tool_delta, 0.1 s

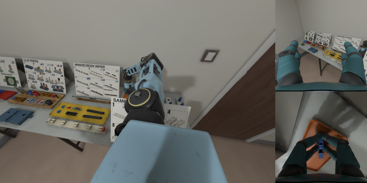R -75 620 619, 1 100 -4, 94 0 34, 0, tips 19 -3 130, 19 7 130, -19 12 130, -19 -13 130. L -421 123 -150, -48 7 88, 88 6 47, 112, tips 19 66 131, 19 -66 131, -19 -66 131, -19 66 131. Base. Head -80 44. Camera 640, 0 70 72, 100 0 0

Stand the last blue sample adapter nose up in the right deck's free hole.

R499501490t500518489i500472482m500471483r500528484 L500500500t500500500r500500500
